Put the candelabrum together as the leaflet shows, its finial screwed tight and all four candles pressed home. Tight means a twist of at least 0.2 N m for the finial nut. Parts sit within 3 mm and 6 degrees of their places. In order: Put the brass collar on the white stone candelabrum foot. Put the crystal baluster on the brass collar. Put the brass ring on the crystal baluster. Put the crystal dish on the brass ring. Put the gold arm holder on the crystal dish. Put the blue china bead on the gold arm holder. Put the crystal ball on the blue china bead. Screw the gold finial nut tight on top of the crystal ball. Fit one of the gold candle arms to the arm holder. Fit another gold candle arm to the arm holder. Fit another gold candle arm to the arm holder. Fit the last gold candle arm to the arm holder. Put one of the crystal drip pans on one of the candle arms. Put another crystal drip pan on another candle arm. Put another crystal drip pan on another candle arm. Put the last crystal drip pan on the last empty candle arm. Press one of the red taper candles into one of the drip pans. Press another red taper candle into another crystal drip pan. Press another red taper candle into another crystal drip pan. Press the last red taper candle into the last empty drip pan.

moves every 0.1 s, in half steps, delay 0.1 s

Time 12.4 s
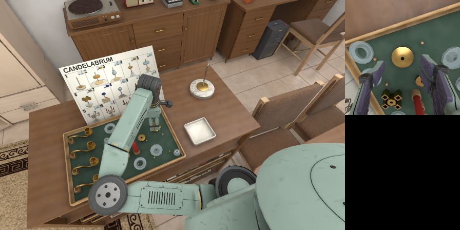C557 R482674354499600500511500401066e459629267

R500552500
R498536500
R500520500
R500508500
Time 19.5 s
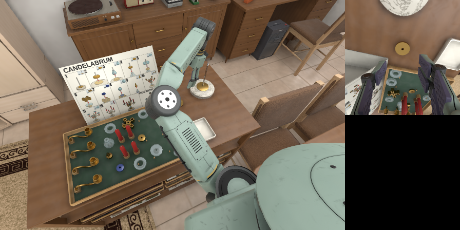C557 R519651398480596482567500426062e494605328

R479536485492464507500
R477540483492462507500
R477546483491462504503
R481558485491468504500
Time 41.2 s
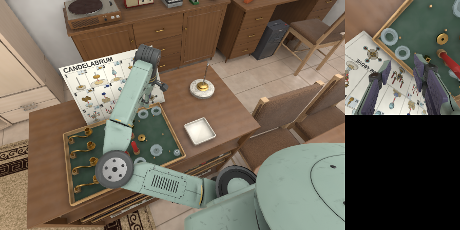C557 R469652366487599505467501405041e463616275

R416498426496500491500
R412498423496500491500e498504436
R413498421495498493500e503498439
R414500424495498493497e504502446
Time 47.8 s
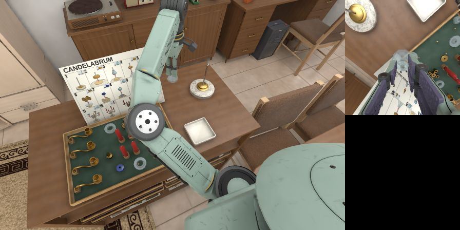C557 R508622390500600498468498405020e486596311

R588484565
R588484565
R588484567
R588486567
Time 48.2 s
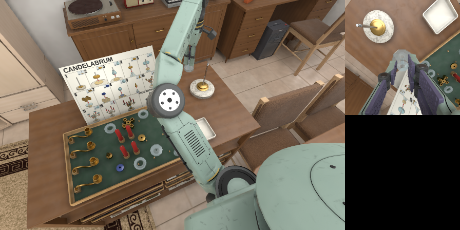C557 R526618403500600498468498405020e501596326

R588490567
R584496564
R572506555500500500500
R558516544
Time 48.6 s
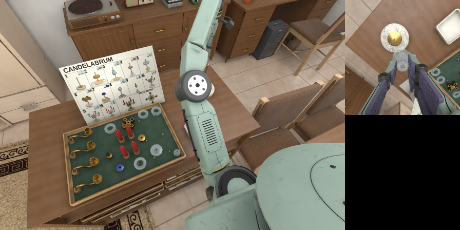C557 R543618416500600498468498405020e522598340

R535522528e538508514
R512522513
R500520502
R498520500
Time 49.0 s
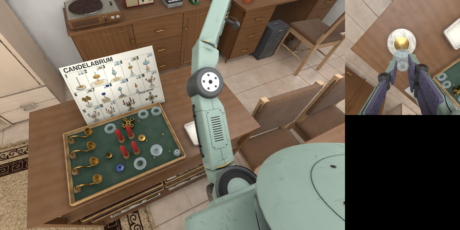C557 R548622420500600498468498405020e526599342

R498518500
R500516500
hold
R500502500
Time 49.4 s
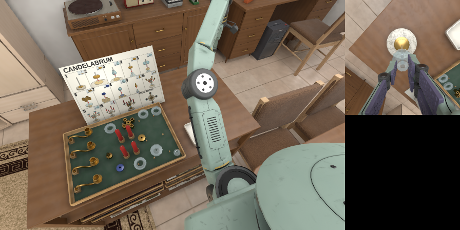C557 R548626420500600498468498405020e523600342

hold
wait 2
R500514500
R500530500
R500546500
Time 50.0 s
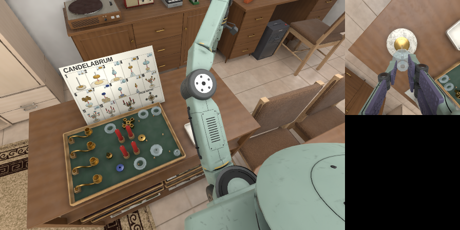C557 R548628420500600498468498405020e521601341

R500554500
R500560500
R500562500
R498562500
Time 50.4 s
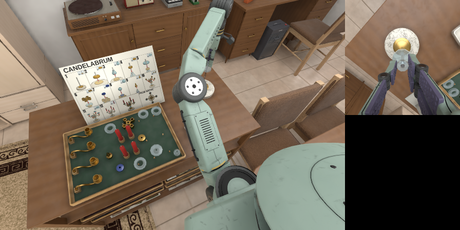C557 R548641420500600498468498405020e514605341

R498562500
R500562500
R500560500
R500556500
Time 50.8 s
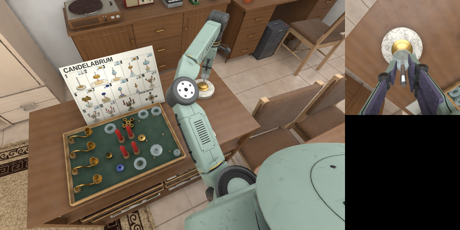C557 R548654420500600498468498405020e509610341

R500548500
R500536500
R500522500
R500510500
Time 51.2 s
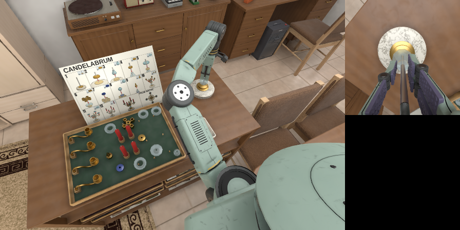C557 R548662420500600498468498405020e506614342

R500504500500500500514
R500502500500500500513
hold
hold
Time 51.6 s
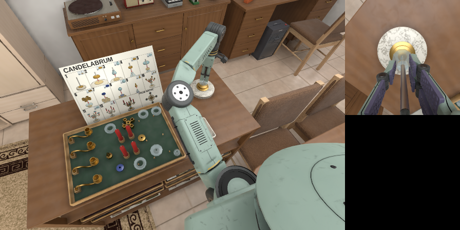C557 R548662420500600498468499405032e506614342

hold
hold
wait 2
R496476501
R489452504500498500500
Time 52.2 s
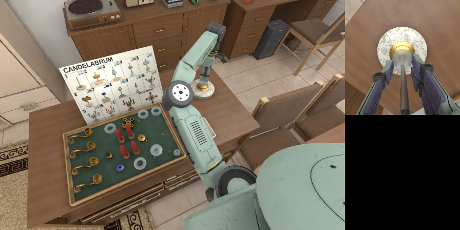C557 R547661420500600498468498405034e507613342

R469448510
R446464513500498500505
R426484502
R420498482500498500500
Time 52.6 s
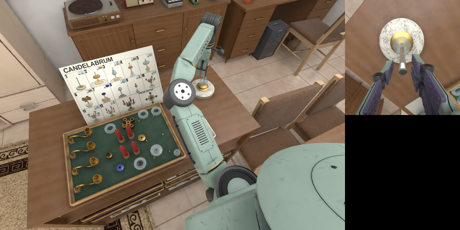C557 R538653422500600498470498405039e506611340

R418508455502496500500
R416510434500494500500
R420512419500494500500
R426512416500496500500e423486413
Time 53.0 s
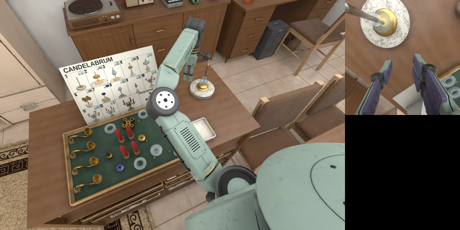C557 R521655409500600499473499404039e489610327

R427514412500496500504e424504416
R431512413498494500503e428522417
R432512411498494500500e435522414
R432512411498494500500
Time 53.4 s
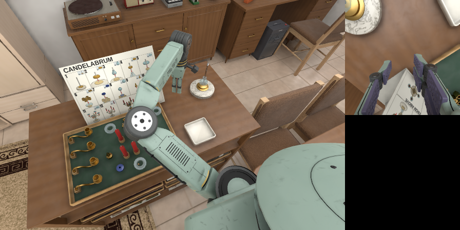C557 R506658391500600500476500403042e474612308

R432512411498496500500
R431514413498496500503
R430514411498494500500
R432512411498494500503
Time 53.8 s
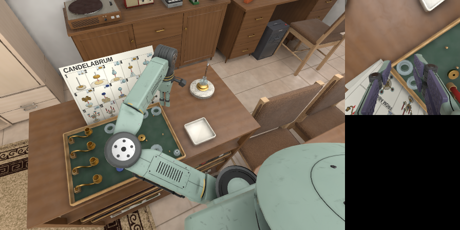C557 R492660373500600500480500402045e466614287

R434512412498496500500
R433514414498496500500
R431518413500496500500
R433520415500496500500
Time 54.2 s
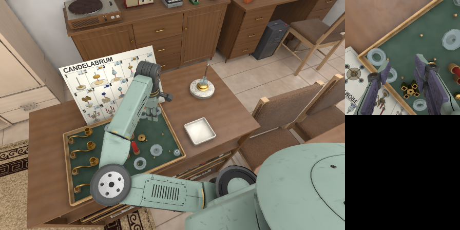C557 R478663354500600501483501401046e462618266

R436526418498496500500
R441534423498496500505
R462538451
R481536475
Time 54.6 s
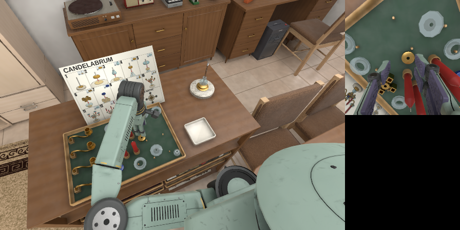C557 R467670339500600501485501401051e462624250

R493522492498500502497
hold
R500500500500500500500
hold
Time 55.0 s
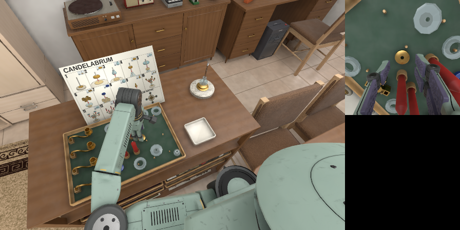C557 R466673338500600500485500401048e462625249

hold
hold
R500526500
R500548500
R500556500
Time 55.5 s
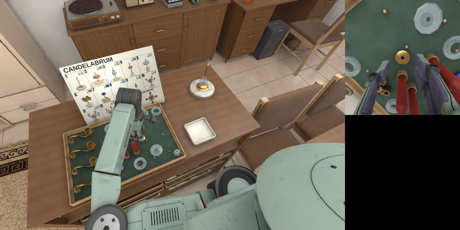C557 R466676338500600500485500401048e462628249

R500544500
R500528500
R500514500
hold
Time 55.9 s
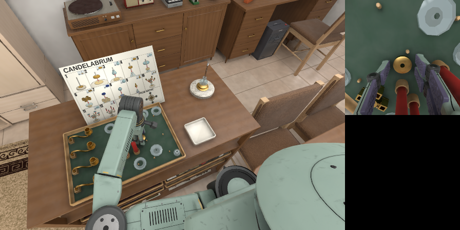C557 R466684338500600500485500401048e461631248

hold
R500498500500500500483
hold
R500500500
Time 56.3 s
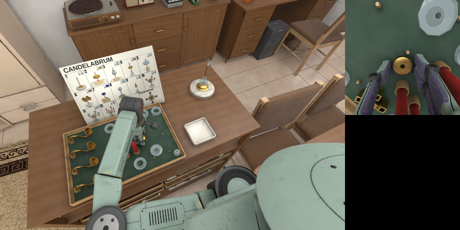C557 R466684338500600500485500401040e461631248

hold
hold
hold
R500498500500500500494
R500480500
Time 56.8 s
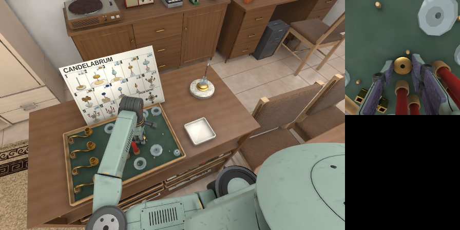C557 R466684338500600500485500401034e461631248

R500460500
R500446500
R500446500
R500464500
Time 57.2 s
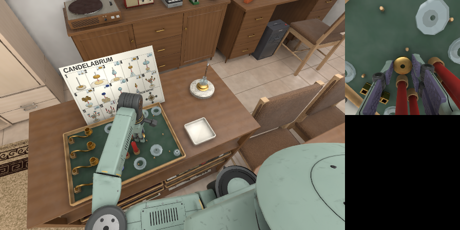C557 R466676338500600500485500401034e462626249

R500486500
hold
hold
hold
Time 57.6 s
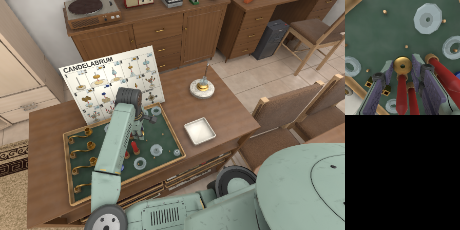C557 R466673338500600500485500401034e462626249

R517490516
R537478537e500474539
R557466558
R567460568
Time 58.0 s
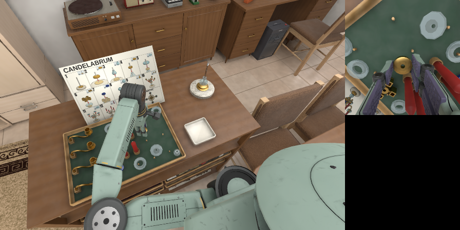C557 R473669345500600500485500401034e462621256

R574458572
R576456574
R576456574
R577454576
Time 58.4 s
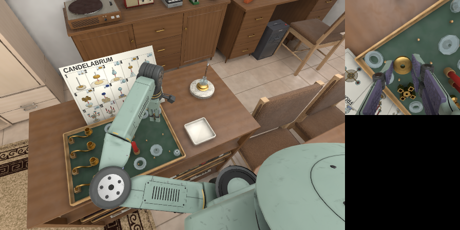C557 R488660360500600500485499401034e464614275

R576456574
R575454576
R576456574
R576458574
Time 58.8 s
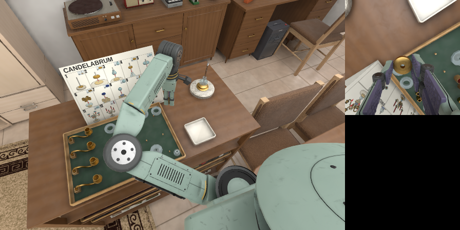C557 R504651376500600499485499401034e471608294

R576456574e545494594
R576456574e549500595
R575456576
R577456576
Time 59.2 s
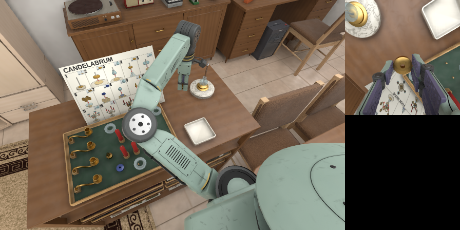C557 R520642392500600499485499401034e482606314

R576458574
R576458574
R577460576
R576466574
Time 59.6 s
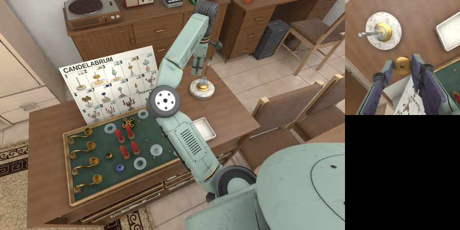C557 R535633407500600499485499401034e500602331

R569478568
R559492558
R536508539
R516518520
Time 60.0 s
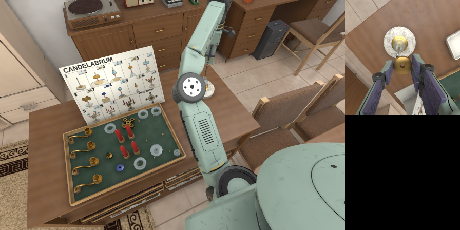C557 R548630419500600499485499401034e517603341

R501524506
R498522502
R498520500
R498516500
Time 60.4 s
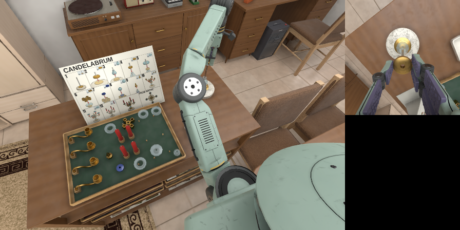C557 R548635420500600500485500401034e515605342

R500510500
hold
hold
hold
R500514500
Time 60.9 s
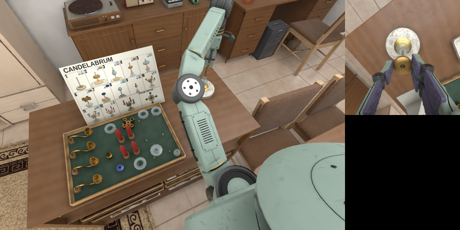C557 R548636420500600500485500401034e514606342

R500530498
R500546500
R500554500
R500560500
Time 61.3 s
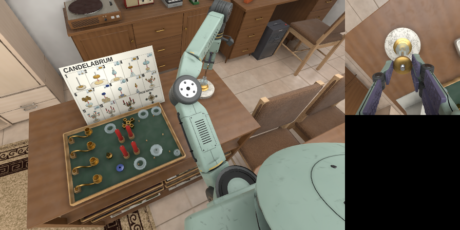C557 R548643420500600500485500401034e511609342

R498560500
R500556500
R500550500
R500536500
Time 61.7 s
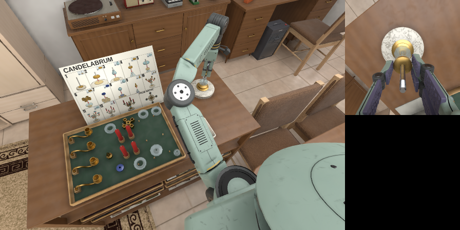C557 R548655420500600500485500401034e506614342

R500522500
R500508500
R500502500500500500515
R500500500500500500514
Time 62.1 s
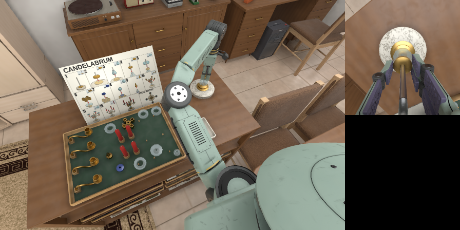C557 R548660420500600500485500401034e505615342

R500500500
hold
hold
hold
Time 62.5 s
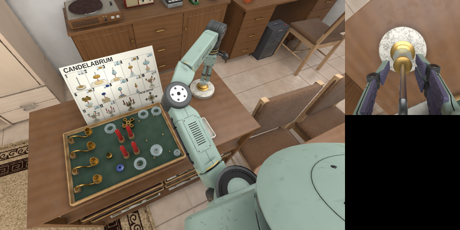C557 R548660420500600500485500401048e505615342

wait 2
R496476501500498500500
R489452502500496500504
R466448505500492500500
R444464504500488500500
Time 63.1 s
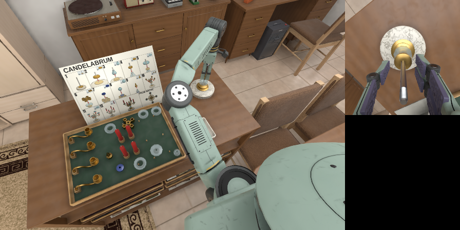C557 R546653420500600500487500401052e507612341

R429486488500486500500
R426500465500484500500
R426510437500480500500
R432514417500478500500
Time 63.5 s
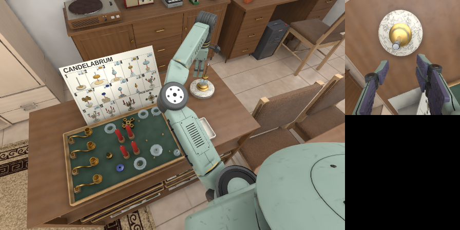C557 R532651416500600500498500400052e495611333

R439514407500476500506
R444514400498474500505e427484406
R448516400498472500500
R451516397498470500500e439502407
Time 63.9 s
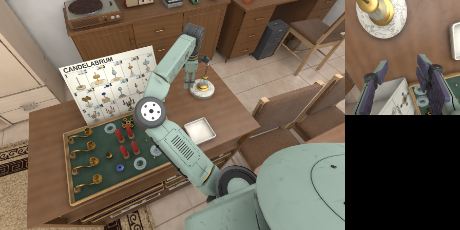C557 R520654396500600501515501401057e479608313

R451516397498470500500e442510403
R451516397498470498505
R453516399497470497500
R453516399496470499507
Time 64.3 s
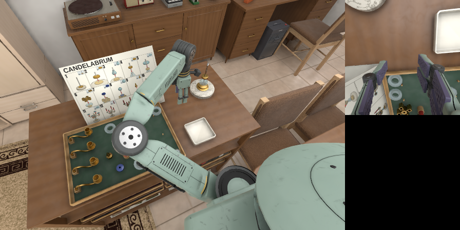C557 R510658375500600501536501407059e469610291

R453516399498472500500
R451516397498472500500
R451516397498472500500
R451518397498474500504
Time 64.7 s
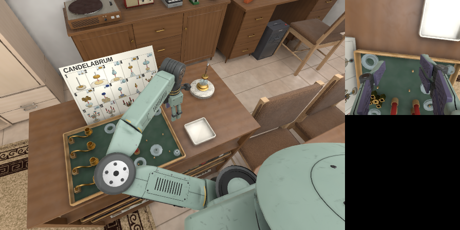C557 R500661354500600501554501416065e465611268

R453520399498476500500
R452524401498478500500
R453530406498482500500
R457536415498484500500
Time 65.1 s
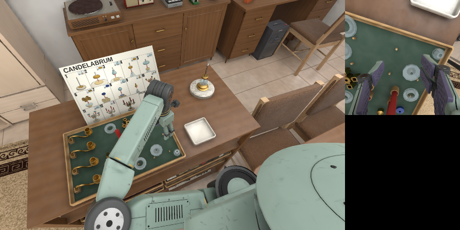C557 R490665333500600501568501426068e466617243

R472538443498490500500
R486536470498494500504
R496524491
hold
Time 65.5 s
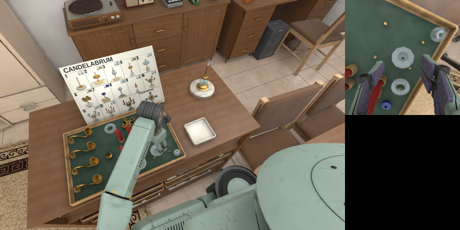C557 R485673323500600500572500431070e468622234

R500500500500500500497
hold
hold
hold
